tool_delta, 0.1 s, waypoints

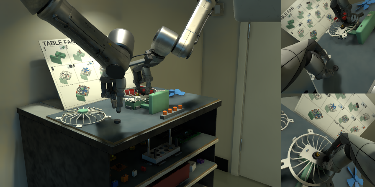R 3 281 1146, 1 100 1, -69 0 73, 13, tips 15 29 134, 17 68 135, 7 49 67, -11 46 60. L -84 278 925, 0 100 0, 38 0 -92, 19, tips 14 -26 134, 16 -75 135, 7 -46 80, -11 -44 71. Camera 346, 0 25 97, 100 2 0

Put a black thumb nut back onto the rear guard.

R500500501500502439503t500498500i499503500m500500502r500499503 L500500501500500500499t500501500i501500500m500500500r500500500
